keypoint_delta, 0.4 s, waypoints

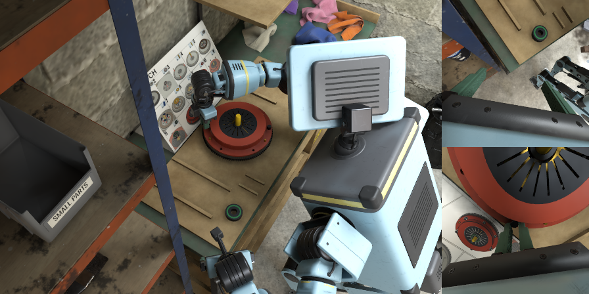R -59 1165 916, 0 100 0, 47 0 -89, 14. L 11 1083 381, -9 88 47, 98 0 19, 110. Base. Camera 1237, 0 82 57, 100 0 0

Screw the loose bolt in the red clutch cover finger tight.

R499500502513500490488500510 L500500500
